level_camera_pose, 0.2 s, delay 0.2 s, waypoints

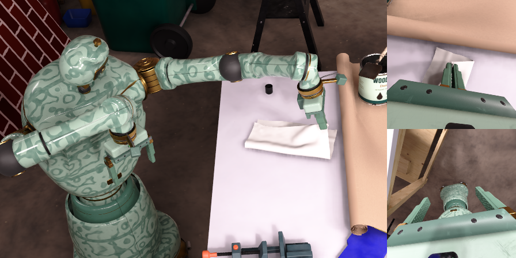R -315 1132 1146, 0 100 0, -78 0 -62, 110. L 223 1162 1287, 25 97 -5, -21 0 -98, 4. Camera 2188, -9 66 75, 99 13 0
R421783536500600500422500438110 L556791572525597495479500402004

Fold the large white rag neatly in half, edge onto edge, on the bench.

L561792578530595491477498403000
